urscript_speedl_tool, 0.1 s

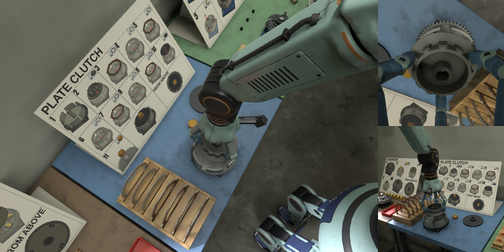R 40 634 242, 0 100 1, -52 1 -85, 79, tips 0 -46 146, 43 25 147, -41 23 146. Base. Camera 747, -5 91 41, 100 6 0

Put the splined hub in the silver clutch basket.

speedl(in_tool([-0.001, 0.016, 0.008, 0.04, 0.01, -0.06]), a=5)
rq_move(140)
set_thumb([0.000, 0.000, 0.000])
set_index([0.000, 0.000, 0.000])
set_middle([0.000, 0.000, 0.000])
set_base([0.000, 0.000, 0.00])
